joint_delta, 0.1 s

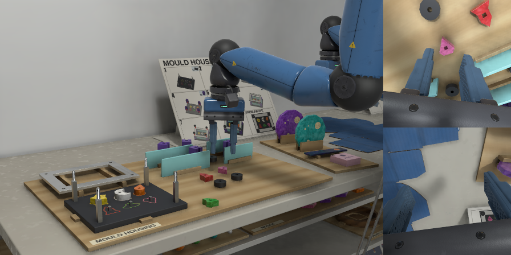R joints 8 11 103 0 -114 -8, 485 -272 141, 0 0 -100, 0 100 0, 94. L joints 6 -1 106 0 -104 -49, 423 252 72, 0 0 -100, 68 73 0, 37. Torso joints 793. Base. Camera -318 960 345, 76 -62 -21, -63 -77 1

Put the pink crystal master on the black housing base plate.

L500497463500540500510 B500500500
